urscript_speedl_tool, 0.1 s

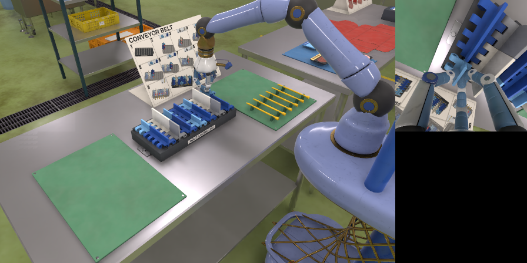R 30 637 1083, 1 100 3, -72 3 -69, 1, tips 0 -12 145, 5 5 144, -5 5 144. Base. Camera 725, 0 62 78, 100 0 0

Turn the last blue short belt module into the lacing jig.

speedl(in_tool([0.018, 0.000, 0.000, 0.00, 0.00, 0.00]), a=5)
rq_move(228)
set_thumb([0.000, 0.000, 0.000])
set_index([0.000, 0.000, 0.000])
set_middle([0.000, 0.000, 0.000])
set_base([0.000, 0.000, 0.00])
